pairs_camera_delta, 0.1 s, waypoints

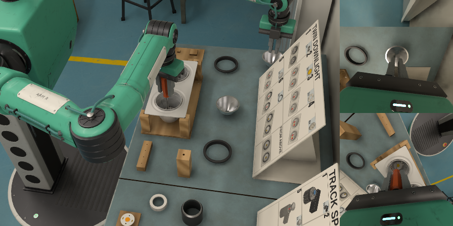R -12 -70 1308, 6 68 73, -85 -36 39, 25. L 361 -223 1503, 6 67 74, 93 23 -28, 9. Base. Camera 1868, -6 -67 -74

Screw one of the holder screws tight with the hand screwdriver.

R: position x=+0 y=+1 z=+2 rotation rx=+0.3 ry=+5.3 rz=+5.7 grip=-25 | L: position x=+1 y=+0 z=+1 grip=+1 | base forward=+0 left=+0 turn_left=+0.0
